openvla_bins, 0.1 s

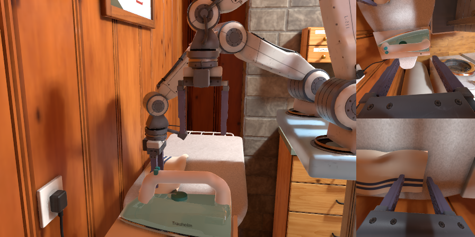R -63 192 982, 2 96 26, -21 26 -94, 54. L 56 23 702, 2 98 21, 98 2 -18, 80. Camera 1319, 0 -98 -21

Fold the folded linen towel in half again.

128 130 129 128 128 128 171 128 128 128 128 128 128 255
